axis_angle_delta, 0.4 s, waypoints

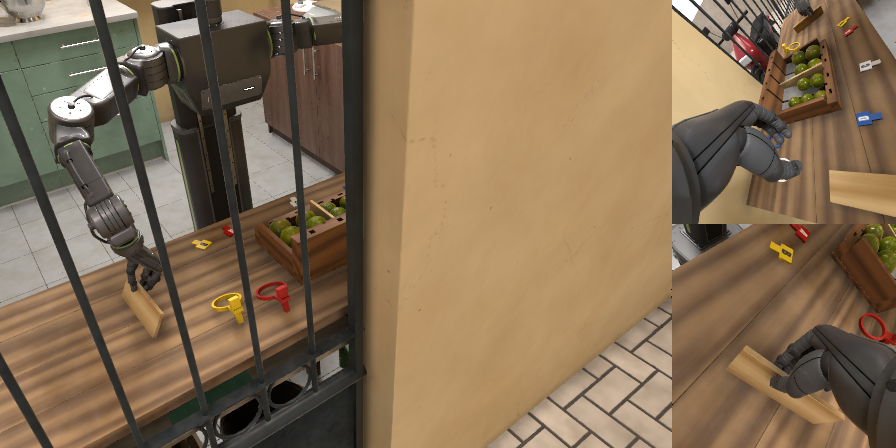R 520 -468 49, 0 -42 -91, 1 91 -42, 4, tips 12 29 105, 20 45 106, 5 46 105, -8 36 47, -18 35 43. L 517 299 190, 0 0 -100, -49 87 -1, 31, tips 13 -18 104, 20 -61 106, 5 -61 105, -8 -34 55, -18 -33 50. Base. Camera 1518 -639 841, -67 47 -57, 59 80 -3

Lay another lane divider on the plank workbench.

right position: 0.0 1.4 -2.8; gripper: 1.1; thumb: 0.0 -0.3 0.0; index: 0.0 0.4 0.0; middle: 0.0 0.5 0.0; ring: 0.0 0.0 0.0; little: 0.0 0.0 0.1
left position: 0.0 0.0 0.0; gripper: 3.1; thumb: 0.0 0.1 0.0; index: 0.1 0.0 -0.1; middle: 0.0 0.0 0.0; ring: 0.0 0.0 -0.1; little: 0.0 0.0 0.0
base: 0.1 0.1 0.0
